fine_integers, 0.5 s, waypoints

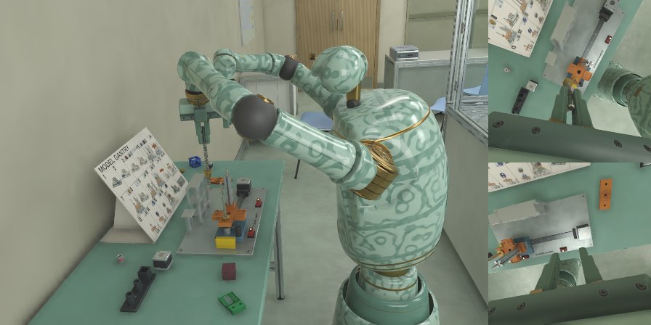R 532 -218 301, 4 2 -100, 1 -100 -2, 33. L 538 79 344, 6 -20 -98, -97 -23 -1, 9. Base. Camera 234 1140 704, 17 -91 -37, -99 -15 -8
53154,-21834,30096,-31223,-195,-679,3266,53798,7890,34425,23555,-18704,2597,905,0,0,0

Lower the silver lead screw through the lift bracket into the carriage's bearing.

54133,-24100,29911,-31339,-58,-134,3266,50646,4840,27885,21533,-20750,2270,6,-1,-4,-2
